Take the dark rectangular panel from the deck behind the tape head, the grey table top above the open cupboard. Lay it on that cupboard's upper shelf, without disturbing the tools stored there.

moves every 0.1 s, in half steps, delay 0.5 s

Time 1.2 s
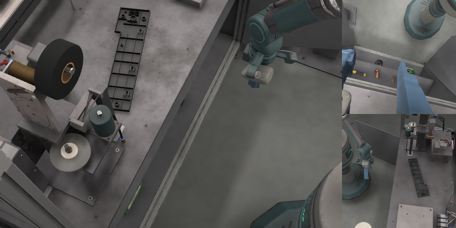C563 R551774408500600500457500410090e583634360

R501540497e498542501
R499540498e498542501
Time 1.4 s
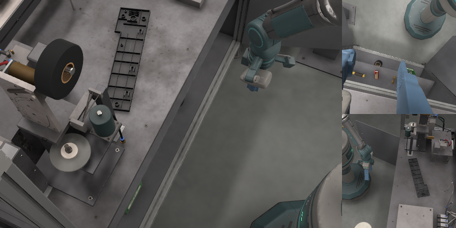C563 R550779408500600500457500410090e583639360

R499536498e499542498
R501526497e504538494
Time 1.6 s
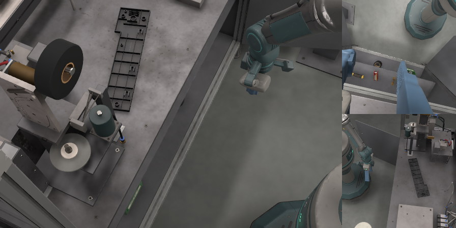C563 R551783408500600500457500410090e583643360

R501514497e503524495
R501504497
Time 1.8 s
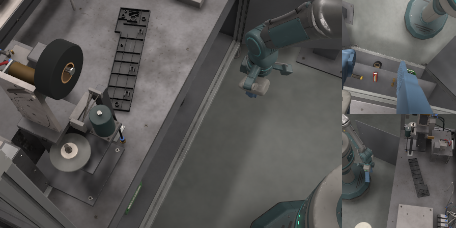C563 R551788408500600500457500410090e583648360

hold
hold
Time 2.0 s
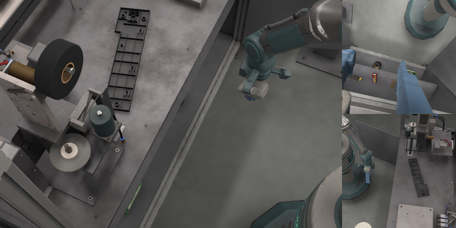C563 R550792408500600500457500410090e583652360

hold
hold
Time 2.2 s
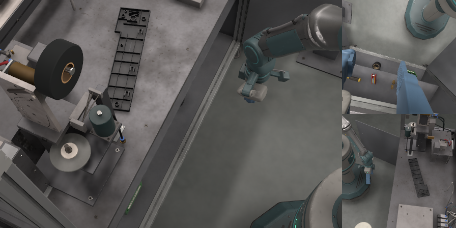C563 R551794408500600500457500410090e584655359

R482494502501496504500
R458490506501490510500
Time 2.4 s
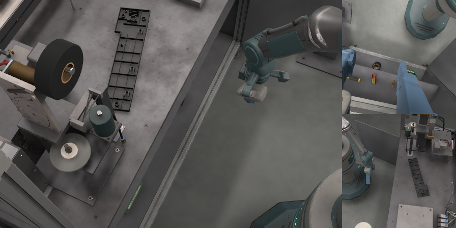C563 R550794408500600500457500410090e584655359

R432484512501484515500
R413480516500478519500
R402478515501476523500
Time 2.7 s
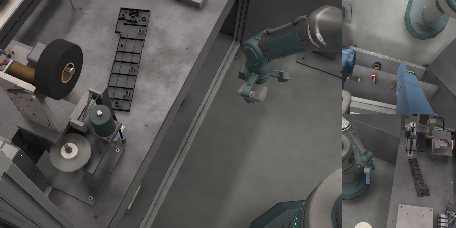C563 R550795408500600500457500410090e584655359

R398478517502476525500
R394478518500476525500
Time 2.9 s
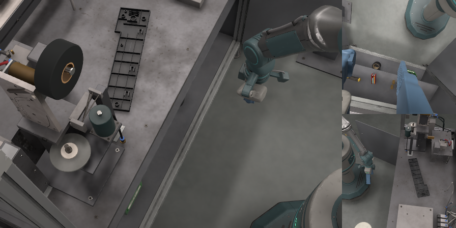C563 R548794408498600501459500409090e583656359

R394478518500474525500
R394480516502474527500
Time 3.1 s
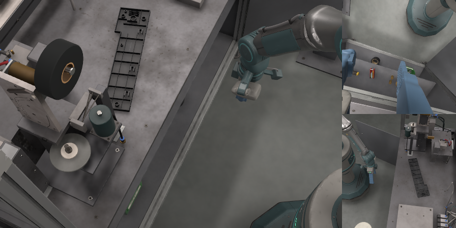C563 R539792410492600500465498406090e581657359

R394480516503476528500
R396480515501476529500
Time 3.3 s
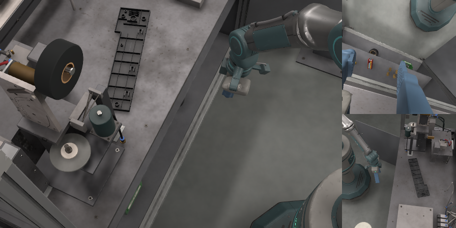C563 R529790412484599500475495403090e578658360

R396480517501476529500
R397482515503476528500
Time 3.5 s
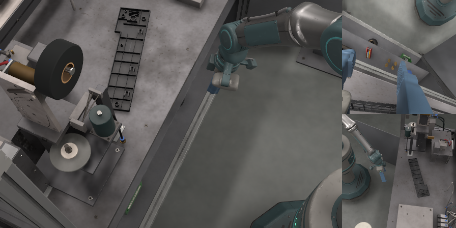C563 R517788414476597497484493401090e575661362

R399484512503476528500
R401484512503476528500
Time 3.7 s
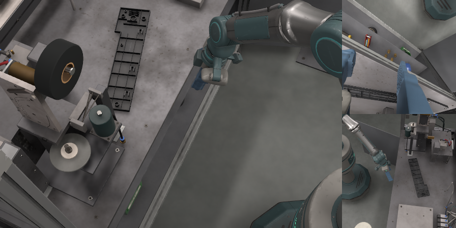C563 R505786416467594496495493400090e572664364

R405486512501478529500
R415486511503482528500
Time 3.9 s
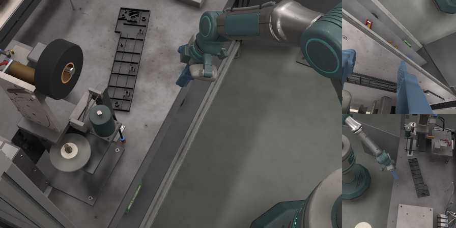C563 R494784418459591492504493400090e569668367

R427488509502484527500
R447488505502488520500
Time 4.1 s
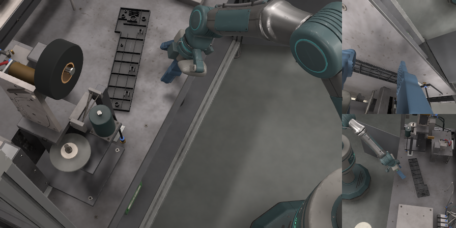C563 R483783420451587489514495401090e565672370

R465492503502492514500
R481494500501496508500
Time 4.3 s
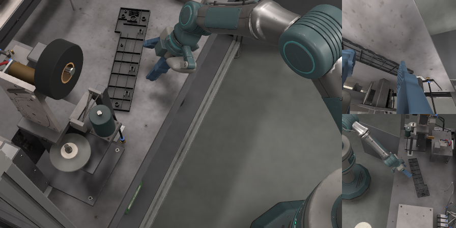C563 R472781421444582485524498403090e561678373

R489496499499498504500
hold
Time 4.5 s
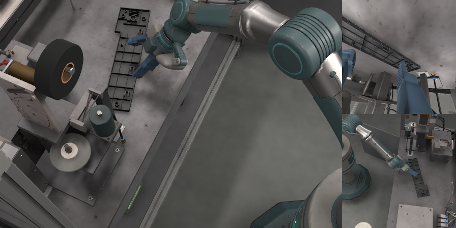C563 R463780423438576482530502405090e558683375

hold
hold
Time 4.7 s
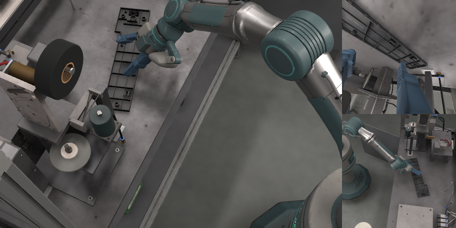C563 R458779423434572479534504406090e557685376

hold
hold
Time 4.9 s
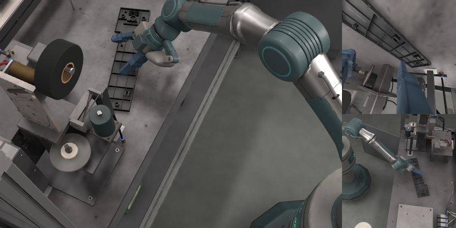C563 R456779424433571478536505407090e556687377

R503496495
R503494495
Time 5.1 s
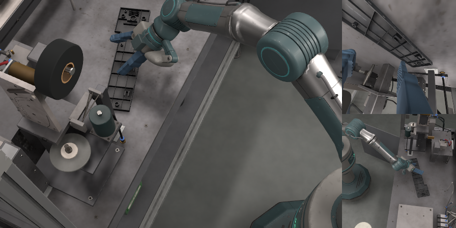C563 R456779424433571478536505407090e556687377

hold
hold
hold
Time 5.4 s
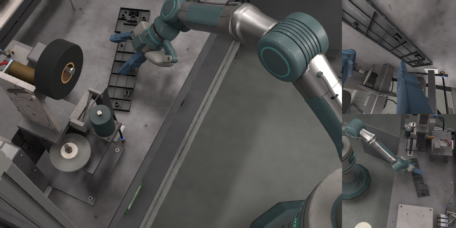C563 R456779424433570478536505407090e556687377

R488508496502498499500
R475518495502496499500
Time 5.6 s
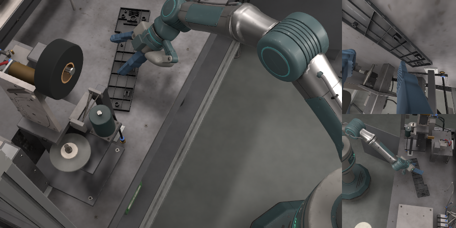C563 R456779423432570478535505407090e556686377

R480532496
R493538498501498502500
R504532499
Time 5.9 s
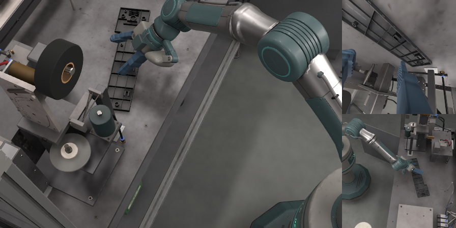C563 R456779423433570478535505407090e556686377

R509524503
R524512509500498500500
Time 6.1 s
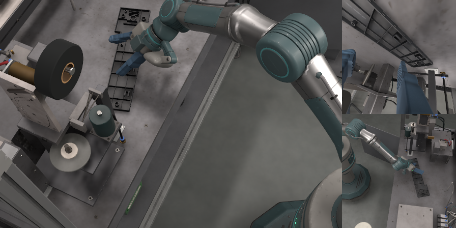C563 R453781423433571477537505407090e554689377

R537502515500494500500
R547496520500488500500
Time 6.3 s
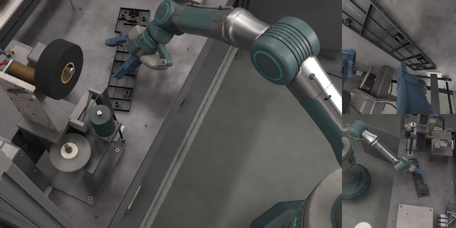C563 R452785423433571477538505408090e553692378

R549496520500482500500
R546498519500480500500
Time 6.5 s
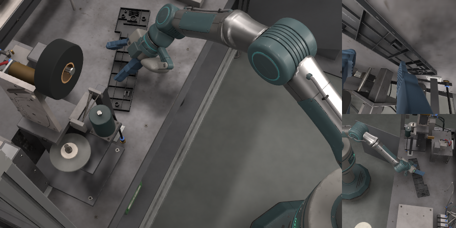C563 R453788424433570477538506408090e553694379

R542498518500480500500
R541498516500480500500
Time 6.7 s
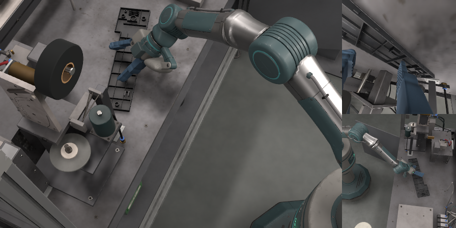C563 R457789425433570476540506408090e554694381

R541498516500480500500
R544498517500480500500
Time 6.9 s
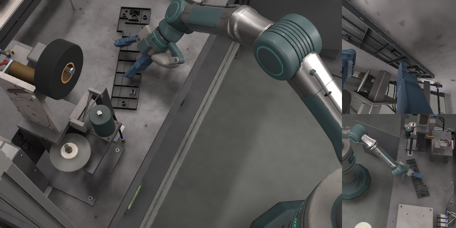C563 R462789428435570471546506411090e557695384

R547498520500482500500
R546498519500488500500
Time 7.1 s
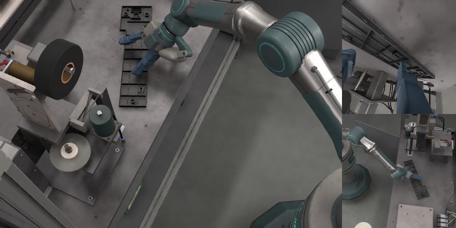C563 R466789430437570466552506415090e558697386

R537496515502492499500
R519482506
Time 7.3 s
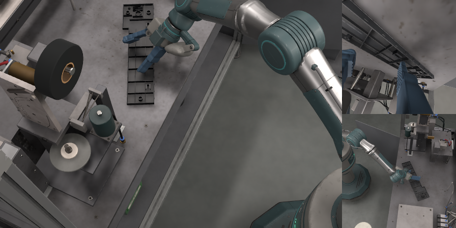C563 R471789432440570462558506419090e560699389

R504468499
R496462495
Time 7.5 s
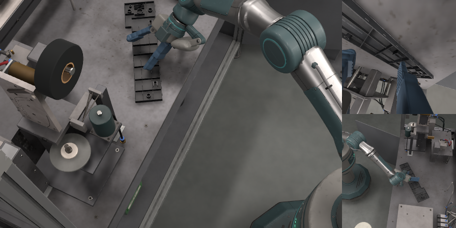C563 R476789435443570458564506423090e561702391

R496464495499502498500
R497476497497508499500
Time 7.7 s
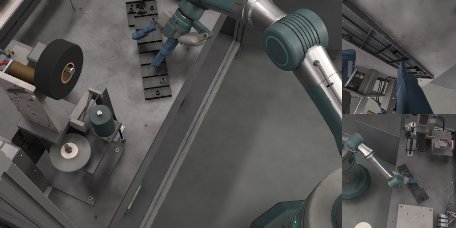C563 R480789437444570456566506425090e563702393

R497488499498516501500
R497494499498526501500
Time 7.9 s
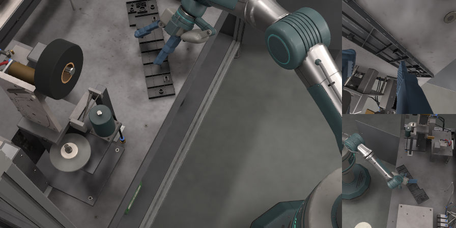C563 R481786437444571456567506426090e564701392

R495492497497532499500
R493490498497536499500
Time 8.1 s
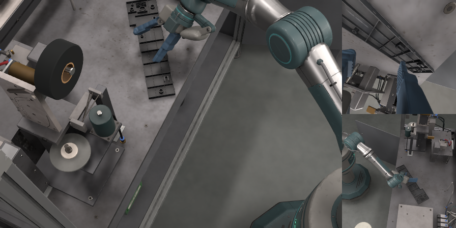C563 R480782437445571456566506425090e564699391

R493492498497538499500
R492492496497538499500
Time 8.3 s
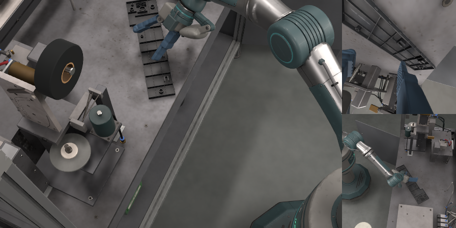C563 R480781437442570459562505422090e565697391

R491492497497538499500
R491492497497536499500
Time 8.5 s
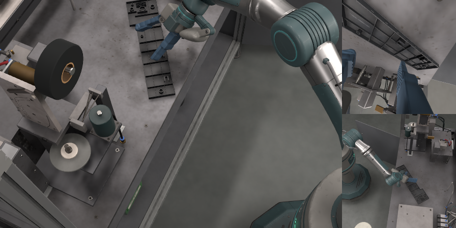C563 R479781437438570465552504415090e566692388

R492494496497536499500
R492492496497538499500
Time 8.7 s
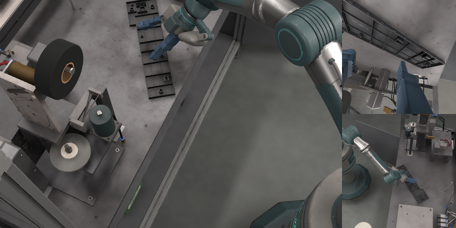C563 R478780437434570474539502408090e567687386

R491492497497538499500
R491492497497536497500
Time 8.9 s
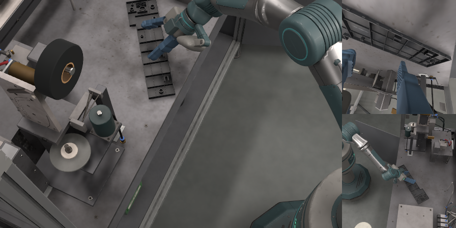C563 R477780437431570482525501403090e567683382

R492494496497536497500
R494494496499538496500
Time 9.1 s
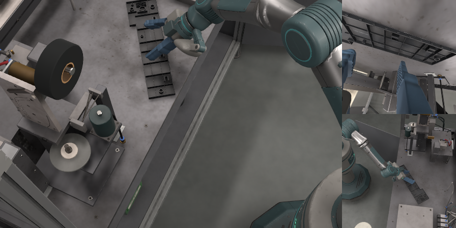C563 R476779437429570491512500401090e567679379

R494494494499538496500
R494494494499538498500
